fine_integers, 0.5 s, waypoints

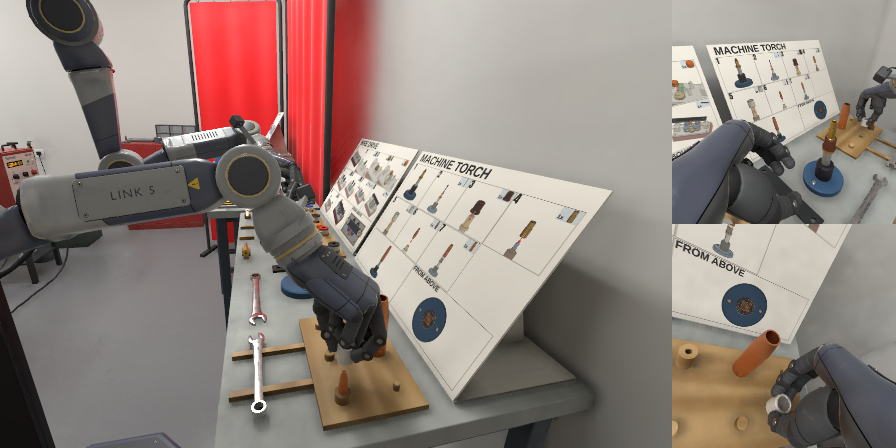R 532 -283 54, 0 1 -100, 88 -47 0, 14, tips 15 32 124, 24 60 126, 6 63 125, -10 42 56, -22 42 51. L 479 110 151, -12 -66 -74, -90 39 -20, 25, tips 15 -27 124, 23 -67 126, 6 -67 126, -10 -40 66, -21 -40 59. Base. Camera 432 -605 328, 23 92 -32, 97 -23 4
53151,-28260,5428,-26926,-16082,-107,1448,1493,3222,12436,2381,6033,12562,608,6306,12547,-988,4224,5598,-2179,4182,5056,47896,11042,15137,13203,-21919,7294,2519,1460,-2684,12448,2339,-6665,12564,578,-6740,12568,-1024,-4038,6577,-2140,-3954,5926,0,0,0

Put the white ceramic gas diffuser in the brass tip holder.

52983,-27102,13491,-26362,-16997,-125,14,1576,4324,12151,2321,5380,12356,594,5713,12336,-999,4242,5588,-2142,4185,5041,47904,11021,15136,13205,-21921,7291,2518,1425,-2619,12449,2338,-6664,12566,575,-6745,12565,-1031,-4035,6585,-2105,-3959,5933,-2,-1,-1
